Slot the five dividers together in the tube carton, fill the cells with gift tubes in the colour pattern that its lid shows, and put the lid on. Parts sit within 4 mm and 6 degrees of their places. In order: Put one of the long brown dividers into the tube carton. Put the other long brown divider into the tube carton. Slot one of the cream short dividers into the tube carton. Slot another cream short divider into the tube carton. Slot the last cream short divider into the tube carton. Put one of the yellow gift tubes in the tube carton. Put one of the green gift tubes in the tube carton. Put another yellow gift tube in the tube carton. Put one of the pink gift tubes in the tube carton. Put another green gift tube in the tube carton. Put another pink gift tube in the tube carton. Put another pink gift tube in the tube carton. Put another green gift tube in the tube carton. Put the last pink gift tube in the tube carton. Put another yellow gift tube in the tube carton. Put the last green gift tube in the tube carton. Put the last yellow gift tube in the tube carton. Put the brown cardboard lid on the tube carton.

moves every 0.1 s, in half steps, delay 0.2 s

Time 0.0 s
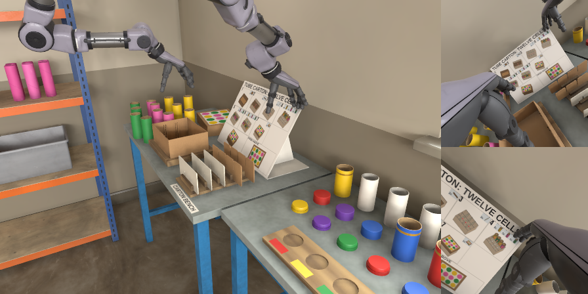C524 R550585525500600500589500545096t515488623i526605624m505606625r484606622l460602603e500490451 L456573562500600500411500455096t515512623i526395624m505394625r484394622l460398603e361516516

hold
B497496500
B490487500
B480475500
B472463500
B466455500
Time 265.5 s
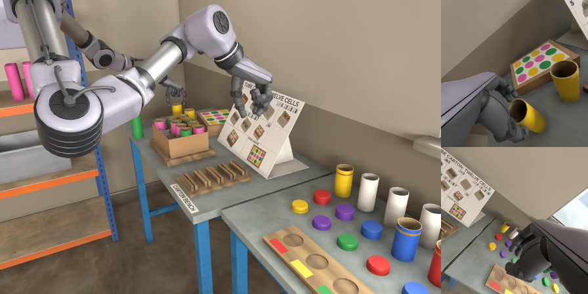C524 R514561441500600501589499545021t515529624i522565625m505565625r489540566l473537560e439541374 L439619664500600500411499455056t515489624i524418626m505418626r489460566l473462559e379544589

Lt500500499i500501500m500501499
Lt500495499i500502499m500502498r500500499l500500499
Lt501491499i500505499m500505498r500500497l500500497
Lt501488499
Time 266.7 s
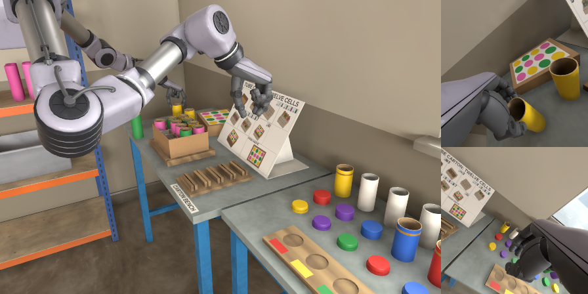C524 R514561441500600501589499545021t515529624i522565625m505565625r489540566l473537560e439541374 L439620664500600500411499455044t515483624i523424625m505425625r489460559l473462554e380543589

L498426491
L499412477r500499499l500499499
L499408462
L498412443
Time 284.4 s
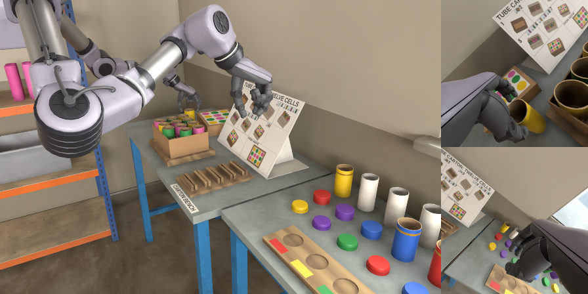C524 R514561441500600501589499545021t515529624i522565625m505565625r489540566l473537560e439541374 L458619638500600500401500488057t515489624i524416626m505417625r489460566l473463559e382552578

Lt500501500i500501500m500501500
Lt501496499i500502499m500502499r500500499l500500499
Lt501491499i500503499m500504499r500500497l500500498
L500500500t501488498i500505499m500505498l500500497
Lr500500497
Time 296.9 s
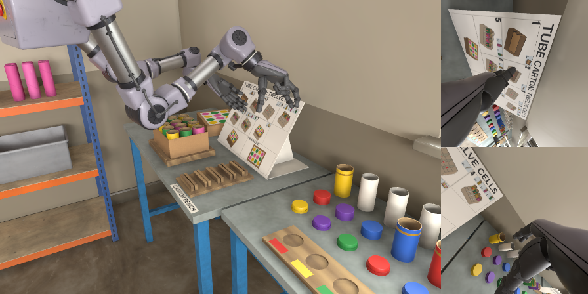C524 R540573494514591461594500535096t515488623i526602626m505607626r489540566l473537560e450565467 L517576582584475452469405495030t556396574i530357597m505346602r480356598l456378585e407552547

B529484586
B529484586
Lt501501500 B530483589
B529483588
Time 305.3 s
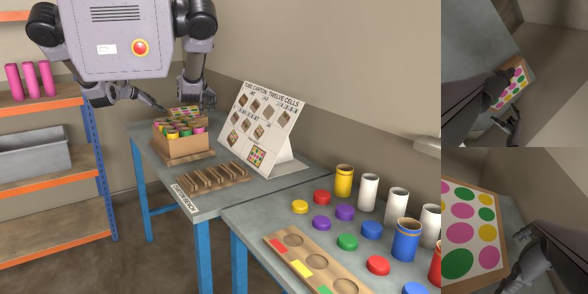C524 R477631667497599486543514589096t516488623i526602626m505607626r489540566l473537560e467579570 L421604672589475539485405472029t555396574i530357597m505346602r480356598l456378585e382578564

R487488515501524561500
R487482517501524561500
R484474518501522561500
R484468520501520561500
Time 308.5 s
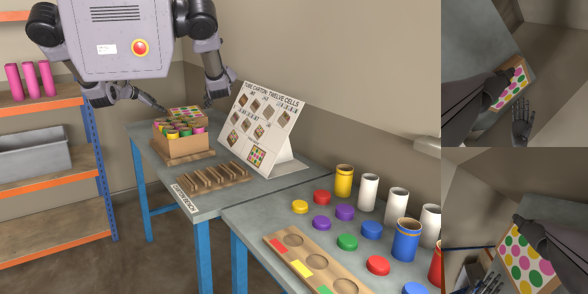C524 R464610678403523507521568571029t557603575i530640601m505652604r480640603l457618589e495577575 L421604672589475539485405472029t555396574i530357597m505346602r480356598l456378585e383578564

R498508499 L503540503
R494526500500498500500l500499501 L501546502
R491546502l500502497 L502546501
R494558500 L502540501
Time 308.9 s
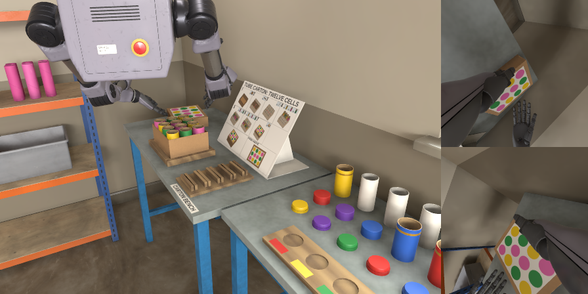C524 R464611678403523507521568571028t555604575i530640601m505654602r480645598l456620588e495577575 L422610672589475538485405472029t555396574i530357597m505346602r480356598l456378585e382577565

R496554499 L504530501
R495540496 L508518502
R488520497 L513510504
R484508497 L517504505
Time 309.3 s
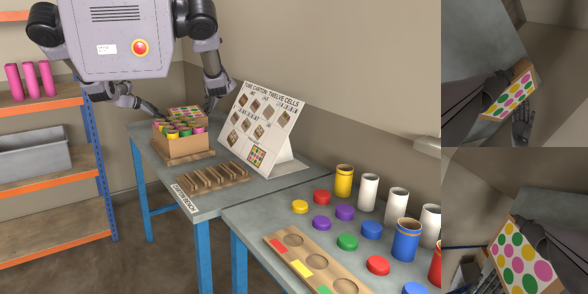C524 R463622678403522506520568571028t555604575i530640601m505654602r480645598l456620589e493575577 L423617672589475538485405472029t555396574i530357597m505346602r480356598l456378585e380574569

R480502496 L519500506
R479500494 L517500505
R481500494i500502497l500501498 L518500503m500501500
R483502493i500502497m500500499l500501499 L515498500m500501501
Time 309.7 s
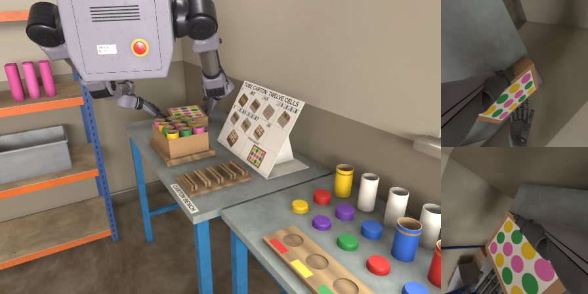C524 R460623678403524506521567571029t555604575i530641600m505654602r480646597l456622586e491576577 L425618674589476539486405472030t555396574i530357597m505345601r480355597l456378585e381571571

Rm500499501r500498502l500500499 Lm500502502
Ri500502497l501497502
Ri500502497m500498503r500497503l501498502 Lm500503503
R488488497498498508500m500497503r500497504l501497502 L509484497
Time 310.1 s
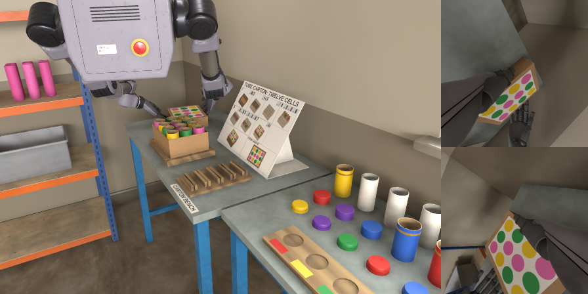C524 R459623677403525507523566572030t555604575i530643598m505655600r480647595l455623584e490577575 L426618674589478539488404473030t555396574i530357597m505345599r480355597l456378585e382570572

R488466497i500502496m500497503r500497504l500499499 L509462497
R487438494i500502496r500496504l500500498 L510436495m500503504
R487422494i500502495m500498503l500501497 L506416493r500503504
R481410492i500503494l500501496 L500404492
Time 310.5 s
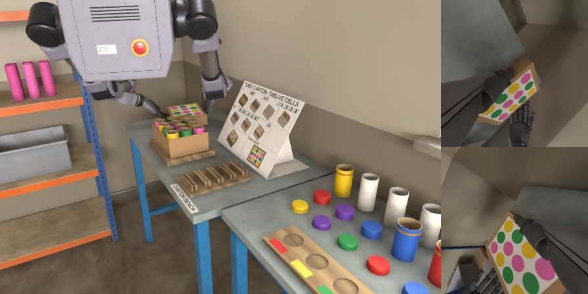C524 R459619677403525507522566571029t555604575i530642598m505654601r480646596l456622585e490578575 L426614674590479539489404473031t555396574i530357597m505344598r480353595l456378585e383572570

R474406490i500502496m500497503l500501496 L492402491m500504506r501504506
R465410484i500500501m500497503l500501496 L483406487502500492500m500505507
R457418477496496507500i500498504l500499499 L475412478m500507509r500503503
R453430476496492507500m500496505l500499502 L471424473502496494500m500506507r500503503
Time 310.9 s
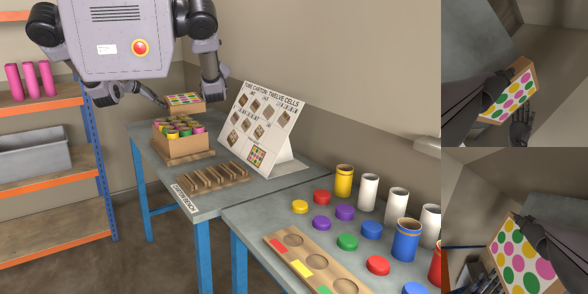C524 R457601676403525508523566571031t555604575i531645593m505655600r480646595l455624581e490580572 L424596672589479539489404473031t555396574i530357597m505343598r480353595l456378585e386577564

R456454479495490509500l500498504 L472446473500494494500m500506507
R459470484495488509500m500495506l500499504 L478462475500494494500r501504504
R461476484493488508500m500494506r501495506l501498504 L480466475499494496500m500506507
R457480483495488509500r501495507 L478472477499494496500r501504505
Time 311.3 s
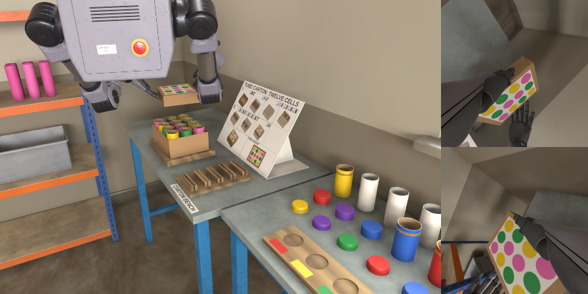C524 R450589672403524504520568571030t555604575i530643597m505655600r480647594l455624582e486581571 L417584667588480543491404474030t555396574i530357597m505344600r480354596l456378585e386581559

R456488481495488509500m500494506r501494507l501498504 L476480476499494496500
R452492478495490509500r501493508l501497504 L472486473500494494500m500507507
R450494477493490508500m500494507 L472488473500494494500r501504505
R450496477493490508500m500494507r501493508l500498503 L474490476500492494500m500508508
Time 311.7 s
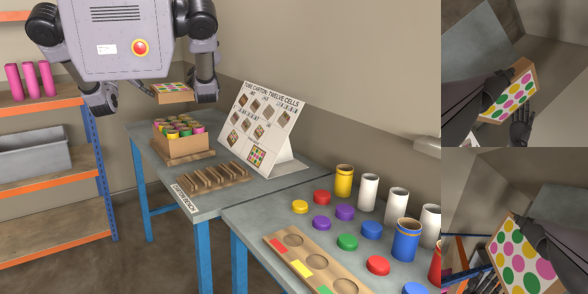C524 R443586669402522498514570570030t555604575i530643597m505654601r480646596l455623584e483580571 L410579662586484548495403476030t555396574i530357597m505345600r480355597l456378585e385584555

R452500480495488511500 L476492476502492494500m500509509r500503503
R452502480495488511500l501497503 L476494474500492494500m500509509
R450504479493488510500l501495505 L476494474499492496500m500509509
R450502477493490510500m500495506l501496504 L476494476502494494500m500509510r500504503
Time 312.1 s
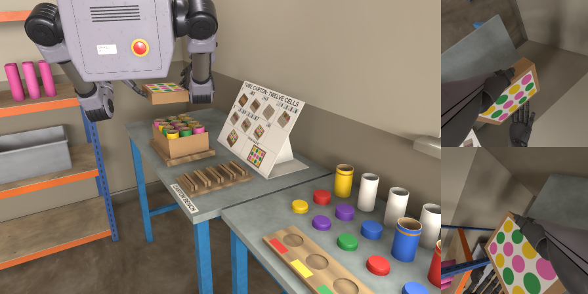C524 R436585665402520492509571569029t555604575i530643597m505653602r480646597l455623584e478581571 L403578657584486553498402478030t555396574i530357597m505346601r480355598l456378585e383587550

R449504475l501498503 L473498478
R457504477r501494506 L480502484m500510510
R471504485496496507500m500495505 Lm500509510r501505505
Rl501496504 Lr501504504
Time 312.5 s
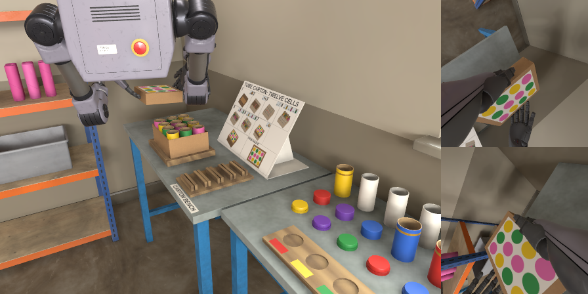C524 R428586661402519488506573568029t555604575i530643597m505653602r480645597l456623585e472581569 L396578652582489557501402480030t555396574i530357597m505346601r480356598l456378585e379590545

Rr501493507l501495505 L512496503
R487498494m500495505l501496504 L510498503503500490500m500508509r500503504
Rl500498501 L508498502m500508508
hold
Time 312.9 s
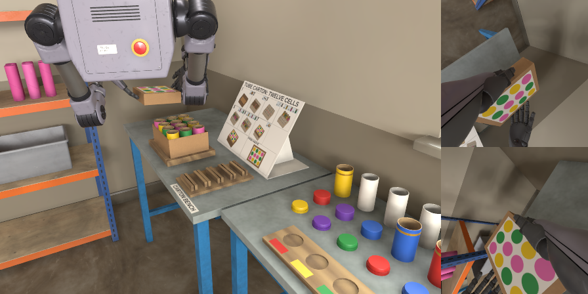C524 R427586660403519488506573568029t555604575i530643597m505653603r480644598l456621586e471582568 L395579651582489556501402479029t555396574i530357597m505346602r480357598l456378585e376591544

Rm500496504 Lr500503504
Rl500499501 Lm500509508r500502503
Rl500500501 Lm500509509r500502502
Lr500502502 B497499500
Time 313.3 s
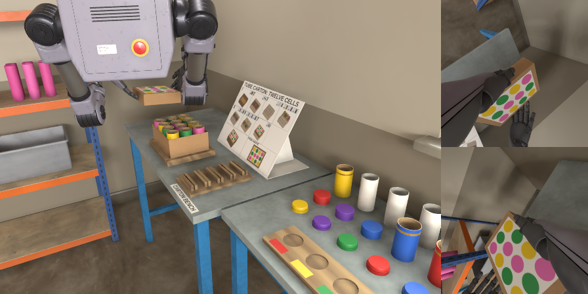C524 R427586660403519488506573568029t555604575i530643597m505653602r480645597l456622585e470582568 L395579651582489557501402480029t555396574i530357597m505346602r480356599l456378585e376591544

Rl500498502 Lm500509509 B490496500
Rr501493508l501497503 Lr500501502 B480492500
Rl501497503 B468487500
Rl501497504 Lr500501501 B458483500
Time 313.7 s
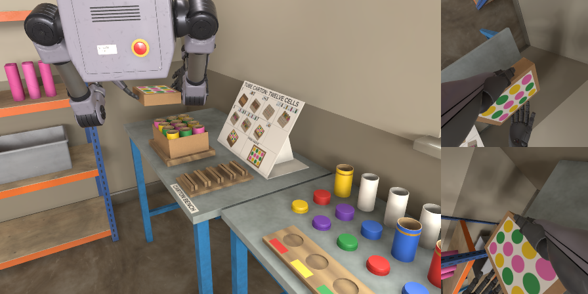C524 R428586658403519488506573569029t555604575i530643597m505653602r480645597l456623584e471582567 L396578649582489557500402480029t555396574i530357597m505347602r480356598l456378585e377591543

B449480499
Rm500495506r501492508 B442478499
B437476500
Lm500509509 B436475500
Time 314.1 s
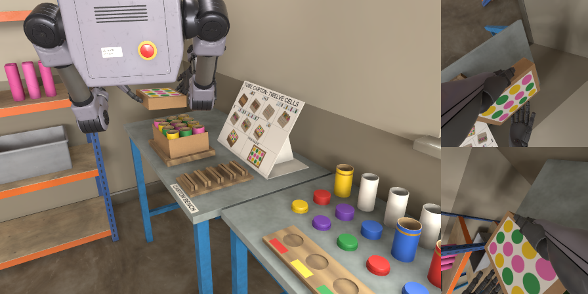C524 R437586641403519488506573569029t555604575i530643597m505653602r480645597l456622585e479582552 L404578632582489556500402480029t555396574i530357597m505347602r480357599l456378585e384591528

Lr500500499 B435474500
Rm500496505 Lr500500499 B435474499
Lr500500498 B439476499
Rm500497504 Lr500499498 B444478500
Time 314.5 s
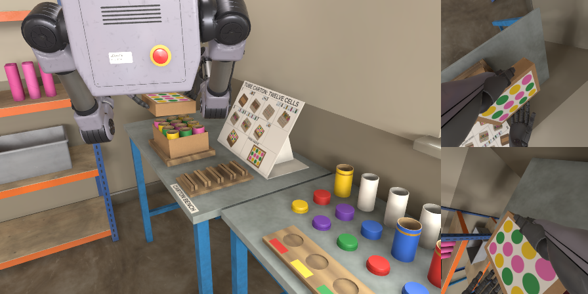C524 R450586615403519488506573569029t555604575i530643597m505653602r480645597l456622585e491582527 L417579606582489556500402480029t555396574i530357597m505347602r480357600l456378585e397591503

Rm500496504 Lr500499497 B452481500
Rm500492507r501492508 L508494507r500499497 B460484500
Rm500493507 Lr500498495 B470488500
Rm500496503 Lm500509510r500497494 B481492500
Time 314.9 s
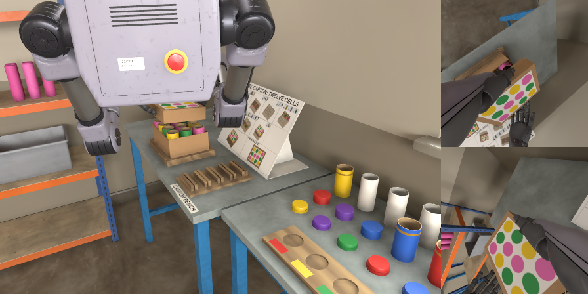C524 R461586594403519488506573568029t555604575i530643597m505653603r480645597l456622585e503582504 L428579585582489556500402481029t555396574i530357597m505347602r480356599l456378585e408591480

Rm500497503 Lm500509510r500497494
Lr500497494
Rr501493507 Lr500501502
Lm500511512r501504507
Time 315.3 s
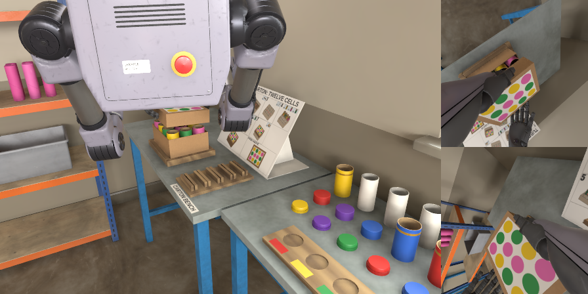C524 R464586587403519488506573568029t555604575i530643597m505652603r480644598l456621586e507582495 L432579578582489557500402480030t555396574i530357597m505344599r480353593l456378585e413591472

Rr501494507 Lr501505508
Rl500499502 Lr500501501
Rm500497503 Lm500511512r500501502
Rl501498502 Lr500501502
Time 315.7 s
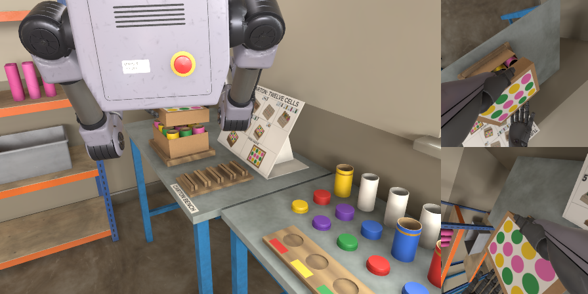C524 R464586588403519488506573568029t555604575i530643597m505653602r480645597l456622586e507582496 L431579579582489556500402480030t555396574i530357597m505345600r480355596l456378585e413591472

Rr501494507l501496505
Rm500496504l501498502 Lr500503503
Rm500496504
R487500502493496508500m500496505l500499500 L510496507500500492500m500511511
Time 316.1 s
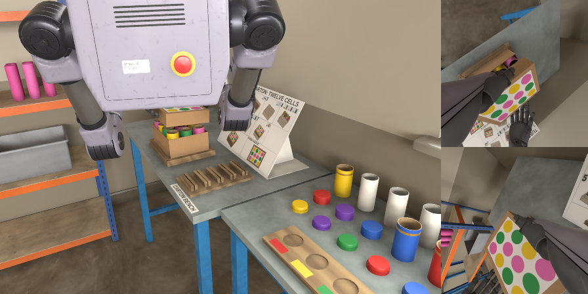C524 R464586588403519488506573568029t555604575i530643597m505653602r480645598l456621586e507582496 L431579579582489556500402480030t555396574i530357597m505345600r480354596l456378585e413591472

R488504511488494511500l500499500 L514496517496498493500m500511511
R492512514486494513500m500497504l500499500 L517502522493498494500
R491522510m500497503r501494506l500499499 L516516517m500512511
R489534501m500497503l500499499 L512530508
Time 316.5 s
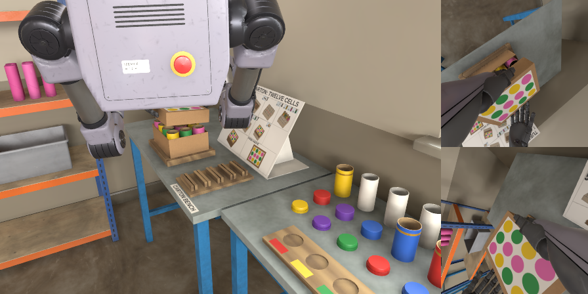C524 R464587589403517486504575566029t555604575i530643597m505653603r480645598l456621586e508580498 L432579580581492558502401483030t555396574i530357597m505346601r480355597l456378585e413590473

R487538494r501495505l500499498 L510536501m500513512
R486530492l500500498 L509530498
R485518487m500497504r501494506l501498500 L507518496m500513512
R482508482r501493507l500500499 L505508491
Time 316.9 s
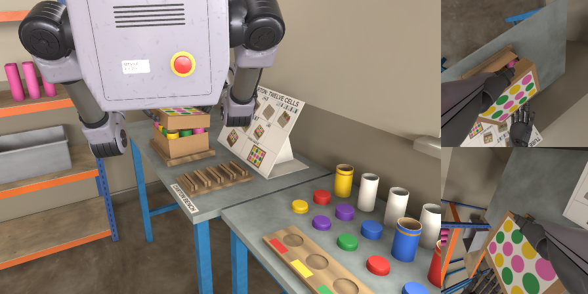C524 R464594590402516485503577564029t555604575i530643597m505654601r480645597l456622585e509579499 L432585581581494558503401485029t555396574i530357597m505347602r480356598l456378585e414590474

R480506482498498506500r501492507 L503504488505500489500m500512511
R480508482501498504500m500497504r501492508l500500501 L501512488508500488500m500511511
R480514482504498501500r501492508 L499522489513500485500
R478520481506496500500m500497503r501493507l501498502 L498534487515500484500
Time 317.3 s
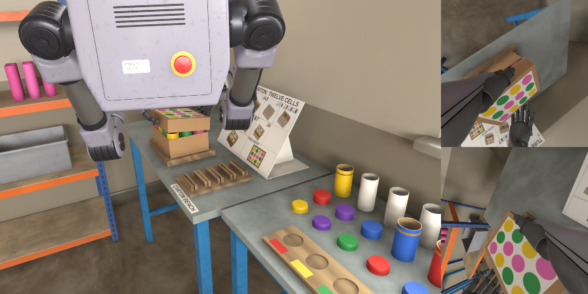C524 R463596589402517486504576565030t555604575i530643597m505655601r480646595l455623582e508581497 L431587579581492558502401485028t555396574i530357597m505348603r480356599l456378585e413591471

R480526482509496498500m500495506l501498503 L500538487515500484500m500511510r500499499
R483528487506496500500m500495505 L502538492515500484500m500510510
R486526492503496503500m500496504r501494507 L505532497
R488524497m500495505l501498502 L508524502508500488500
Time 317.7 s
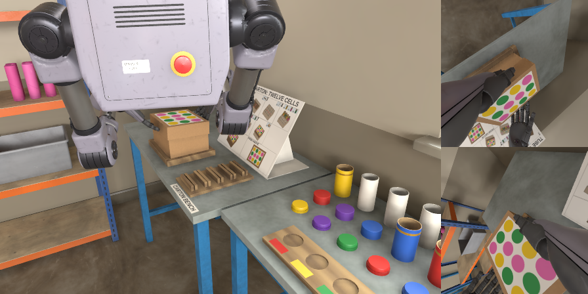C524 R462600586404523487508570571030t555604575i530643597m505654601r480645596l456623583e505583493 L429594577580484557497403477029t555396574i530357597m505348603r480356598l456378585e409594464

R488520497m500496503r501494508l500499501 L511516505
R488514497r501492509 L511510505m500511511
R489508495m500497502r501491509l500501500 Lm500511511
Rm500497502l500500501
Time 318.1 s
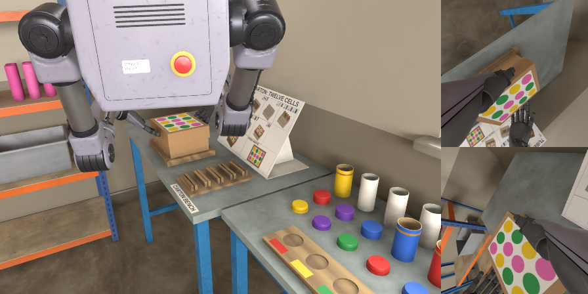C524 R461604586404525488508569572029t555604575i530643597m505653603r480645597l456622584e505584491 L429599576580481557495403475029t555396574i530357597m505346602r480355597l456378585e408595461

Rm500497501l500498502 Lr500501501
Rm500499500r501494506l500498502 Lm500509508
R496502499m500499500 L502496499
R511502505m500498500l500499502 L486498492m500508508
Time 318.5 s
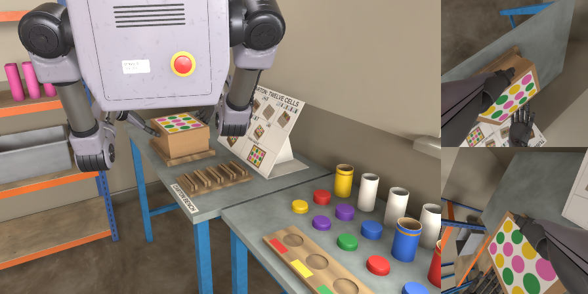C524 R461605586404525488508569572029t555604575i530643597m505652603r480643599l456622584e505584491 L429600576580481557495403475029t555396574i530357597m505348603r480355597l456378585e408595461

R525502514m500499500r501496505 L473500484m500504505
R536500519m500501499l500501500 L466498480m500502502
R540486514499500502500m500501501r500503497 L467486476m500496496
R539466501m500500501r500505495l500501499 L476466470m500494494
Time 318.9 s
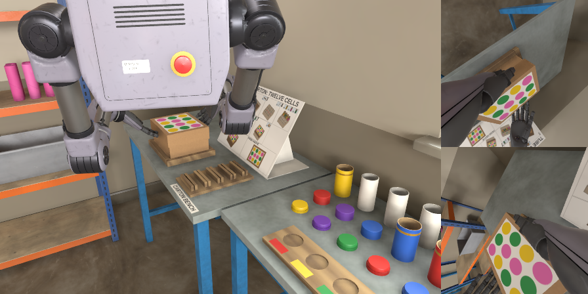C524 R465605588403522486506570571028t555604575i530643597m505651603r481639603l456622586e508584493 L425599574579478557493404474026t555396574i530357597m505353609r480356598l456378585e404595459

R540442491m500501500r499505495l500500499 L482442461m500494494
R548424485l500500499 L485422452
R553414482r500501498 L486414448
R549414481r500500499 L488416449
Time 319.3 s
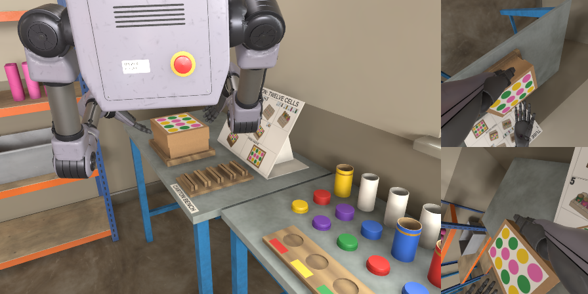C524 R473597588403522487506570571029t555604575i530643597m505653603r480645598l456622586e514583495 L421591568579477557492404473029t555396574i530357597m505347603r480356598l456378585e397596454

R542424485 L490426455
R532444491r500499500 L493444469
R521466494r500499500 L495466482
R509484497r500499500 L497484491
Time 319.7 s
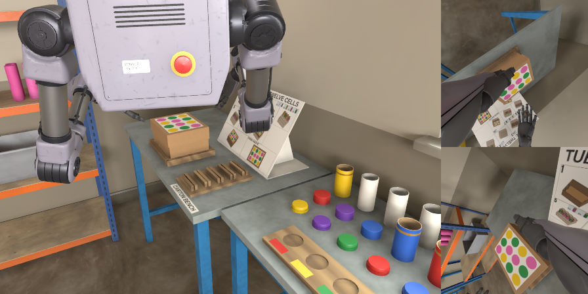C524 R482581585403522487506570571029t555604575i530643597m505653602r480642601l456622585e523583495 L418575558579477557492404473029t555396574i530357597m505347602r480356598l456378585e388595448

Rr499505494 L499496498
hold
hold
hold
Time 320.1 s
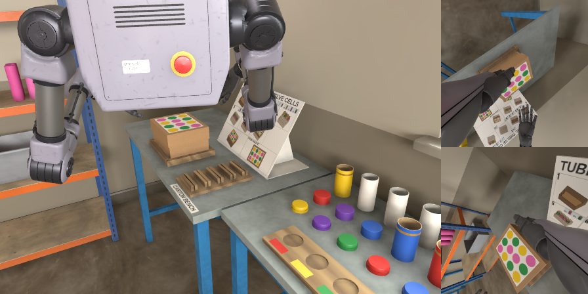C524 R484577584403522486506570571029t555604575i530643597m505653602r480640603l456622585e526582496 L418572556579477557491404473029t555396574i530357597m505347602r480356598l456378585e385594447

Rr500499500
hold
Rr500499500
Rr499505494
hold
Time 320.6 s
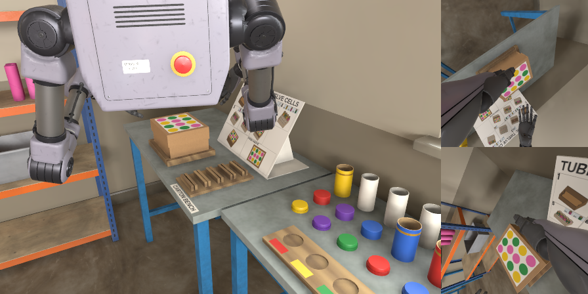C524 R484577584403522486506570571029t555604575i530643597m505653602r480640604l456622585e526582496 L418572556579477556491404473029t555396574i530357597m505347602r480356598l456378585e385594447

hold
hold
hold
hold
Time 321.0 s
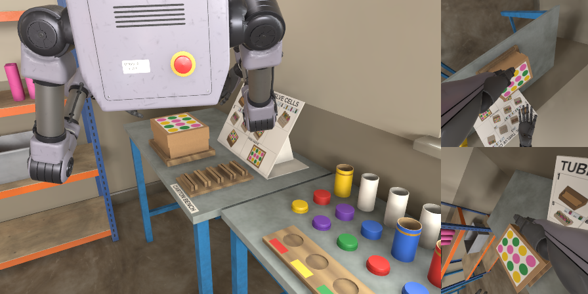C524 R484577584403522486506570571029t555604575i530643597m505653602r480642601l456622585e526582496 L418572556579477556491404473029t555396574i530357597m505347602r480356598l456378585e385594447

Rr500499500
Rr500503496
hold
hold
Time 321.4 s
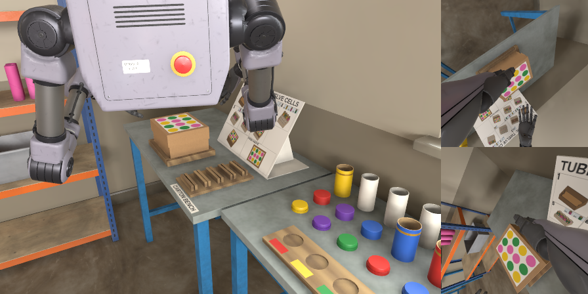C524 R484577584403522486506570571029t555604575i530643597m505653602r480640603l456622585e526582496 L418572556579477556491404473029t555396574i530357597m505347602r480356598l456378585e385594447

done
